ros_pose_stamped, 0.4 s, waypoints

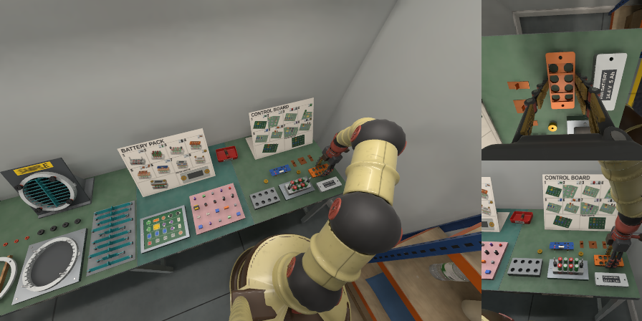R 573 -331 23, 0 0 -100, -96 -28 0, 57. Base. Camera 49 183 941, 55 -3 -83, -5 -100 0
pose: {position: {x: 0.5728, y: -0.3308, z: 0.0228}, orientation: {x: -0.799, y: 0.602, z: 0.001, w: 0.000}}
gripper: {position: 0.0569}
base: {forward: 0.0000, left: 0.0000, turn_left: 0.000}

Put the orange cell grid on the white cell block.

pose: {position: {x: 0.5528, y: -0.3131, z: 0.1144}, orientation: {x: -0.798, y: 0.602, z: 0.000, w: 0.001}}
gripper: {position: 0.0477}
base: {forward: 0.0002, left: 0.0001, turn_left: 0.000}
